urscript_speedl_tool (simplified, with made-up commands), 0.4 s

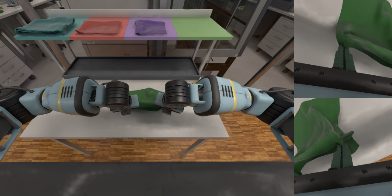R 91 434 284, 1 92 38, 94 12 -31, 2. L -91 438 285, -1 92 39, 98 -7 17, 2. Base. Head 0 52. Camera 1346, 0 78 62, 100 0 0

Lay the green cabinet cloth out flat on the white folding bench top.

right: speedl(in_tool([-0.100, 0.035, 0.009, 0.00, -0.06, -0.08]), a=5)
right: rq_move(255)
left: speedl(in_tool([-0.109, -0.020, 0.006, 0.01, -0.06, 0.05]), a=5)
left: rq_move(255)
set_base([0.000, 0.000, 0.000])
set_head([0.00, 0.00])
